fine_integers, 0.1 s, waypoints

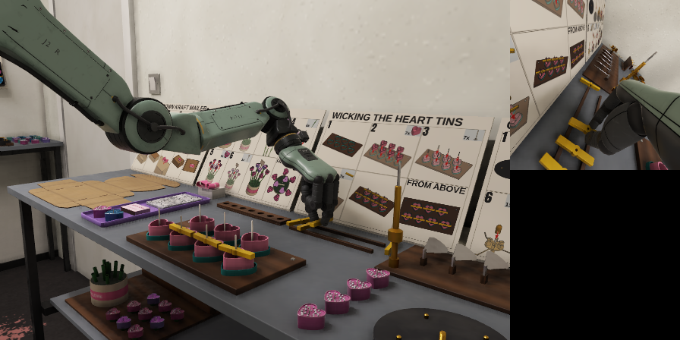R 736 -158 43, 0 -7 -100, -6 -100 7, 0, tips 19 42 149, 22 69 151, 8 53 83, -13 48 74. Base. Camera -26 -736 329, 68 71 -19, 72 -70 0
73647,-15755,4268,30719,-852,-15,0,1901,4248,14891,2150,6861,15057,802,5275,8268,-1332,4847,7402,0,0,0

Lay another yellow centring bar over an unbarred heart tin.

73164,-15318,6518,30725,-749,-50,0,2023,5116,14613,2267,5940,14780,802,5275,7868,-1332,4896,7106,-48,3,-2
